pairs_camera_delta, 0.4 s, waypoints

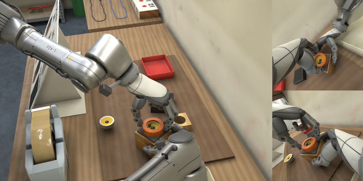R 57 134 840, -59 5 81, 70 -46 54, 66, tips 12 10 134, 25 91 135, 6 92 135, -11 92 131. L 46 89 818, 4 80 60, -100 -2 9, 50, tips 13 -16 134, 26 -83 135, 7 -83 135, -11 -47 60. Base. Camera 668, -5 -79 -61

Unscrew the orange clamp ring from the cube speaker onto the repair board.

R: position x=+0 y=+3 z=+1 rotation rx=-0.1 ry=+0.1 rz=+0.1 grip=-15 thumb thumb_x=+3 thumb_y=+45 thumb_z=-11 index index_x=-2 index_y=-26 index_z=-4 middle middle_x=+0 middle_y=-14 middle_z=-2 ring ring_x=+0 ring_y=-7 ring_z=-1 | L: position x=+0 y=+2 z=-2 rotation rx=-1.4 ry=-39.4 rz=-30.6 grip=-15 thumb thumb_x=+1 thumb_y=-26 thumb_z=-5 index index_x=-1 index_y=+12 index_z=-2 middle middle_x=+0 middle_y=+12 middle_z=-3 ring ring_x=+0 ring_y=+0 ring_z=+0 | base forward=+0 left=+0 turn_left=+0.0
